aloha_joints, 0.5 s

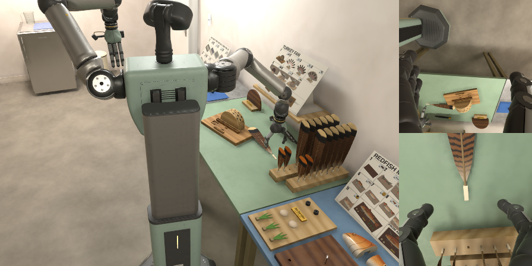R joints 87 28 127 92 54 -4 -128, 270 -628 92, 1 0 -100, 15 -99 0, 94, tips 0 -57 146, 23 103 129, 0 54 147, -23 101 131. L joints 151 30 -128 105 -76 48 -17, 478 199 564, 0 0 -100, 99 16 0, 126, tips 0 76 145, 23 -74 147, 0 -74 147, -23 -74 147. Torso joints 940. Base. Camera -1097 105 1120, 82 -18 -54, -20 -98 1
[2.638, 0.525, -2.232, 1.841, -1.333, 0.841, -0.303, 1.00, 0.000, 0.076, 0.145, 0.023, -0.074, 0.147, 0.000, -0.074, 0.147, -0.023, -0.074, 0.147, 1.520, 0.494, 2.224, 1.597, 0.948, -0.067, -2.233, 0.74, 0.000, -0.057, 0.146, 0.023, 0.103, 0.129, 0.000, 0.054, 0.147, -0.023, 0.101, 0.131, 0.940, 0.000, 0.000, 0.000]

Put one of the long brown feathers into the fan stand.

[2.638, 0.525, -2.232, 1.841, -1.333, 0.841, -0.303, 1.00, 0.000, 0.076, 0.145, 0.023, -0.074, 0.147, 0.000, -0.074, 0.147, -0.023, -0.074, 0.147, 1.456, 0.505, 2.281, 1.536, 0.918, -0.087, -2.199, 0.53, 0.000, -0.044, 0.143, 0.023, 0.102, 0.129, 0.000, 0.039, 0.140, -0.023, 0.104, 0.129, 0.940, 0.000, 0.000, 0.000]
